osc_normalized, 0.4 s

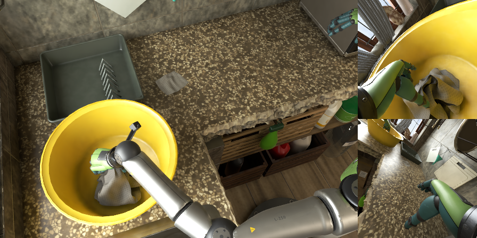R 461 -340 232, 19 18 -97, 68 68 26, 96, tips 15 -12 123, 21 106 124, 4 106 125, -13 107 122, -28 104 102. L 617 647 109, 1 0 -100, -81 -59 -1, 67, tips 15 9 124, 16 -104 124, 6 -43 76, -10 -38 69, -21 -38 62. Camera 148 696 1073, 42 -31 -86, -61 -79 -1

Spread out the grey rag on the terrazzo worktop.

[0.000, 0.000, 0.000, 0.000, 0.000, 0.000, -1.00, 0.000, 0.000, 0.000, 0.000, 0.000, 0.000, 0.000, 0.000, 0.000, 0.000, 0.000, 0.000, 0.000, 0.000, 0.000, 0.002, -0.009, 0.050, 0.000, 0.000, -0.014, -0.25, 0.005, -0.065, 0.001, 0.001, 0.045, 0.007, 0.000, 0.000, 0.000, -0.001, -0.009, -0.013, -0.007, -0.002, -0.002]
